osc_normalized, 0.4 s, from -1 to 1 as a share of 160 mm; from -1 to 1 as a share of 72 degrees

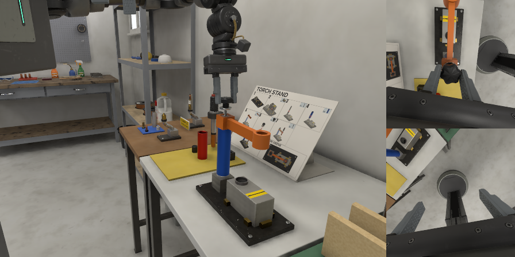R 383 -53 497, 0 0 -100, 0 -100 0, 110. L 563 260 289, 6 -19 -98, -94 -34 1, 36. Camera 533 -470 432, -8 95 -30, 100 9 0

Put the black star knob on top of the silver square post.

[0.000, 0.000, 0.000, 0.000, 0.000, 0.000, -1.00, -0.001, 0.004, -0.055, 0.000, 0.000, 0.000, 1.00]
